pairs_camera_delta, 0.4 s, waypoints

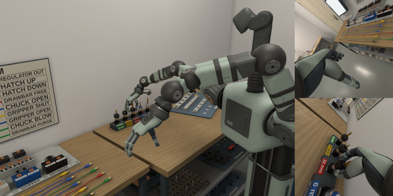R -99 76 1625, 2 94 34, -93 14 -33, 36, tips 13 14 105, 20 63 105, 6 63 105, -8 34 55. L -14 158 794, 3 94 35, 93 -15 34, 81, tips 13 10 103, 18 -89 104, 3 -89 105, -11 -90 102. Base. Camera 1579, -3 -94 -35

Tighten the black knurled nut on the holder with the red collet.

R: position x=+1 y=-1 z=+4 rotation rx=+0.0 ry=-7.8 rz=-2.8 grip=-30 thumb thumb_x=+1 thumb_y=+24 thumb_z=-7 index index_x=-1 index_y=-11 index_z=-3 middle middle_x=-1 middle_y=-11 middle_z=-4 ring ring_x=+0 ring_y=+0 ring_z=-3 | L: position x=+0 y=+0 z=+0 | base forward=+0 left=+0 turn_left=+0.0
